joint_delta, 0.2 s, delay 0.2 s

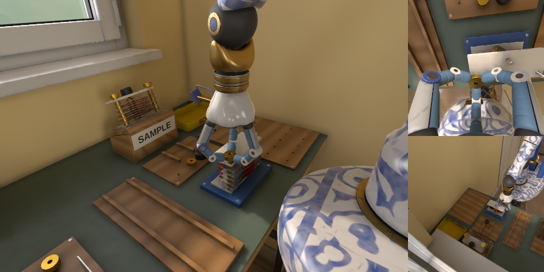R joints -46 16 -46 138 22 33 108, 357 18 90, 0 1 -100, -59 -81 -1, 21, tips 0 -18 132, 16 9 132, -16 10 132. Torso joints 506. Base. Camera 149 348 365, 56 -67 -49, -78 -62 -5

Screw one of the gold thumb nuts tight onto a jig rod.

R412531398500569519866486t500500500i499500499m501500500 B500500500
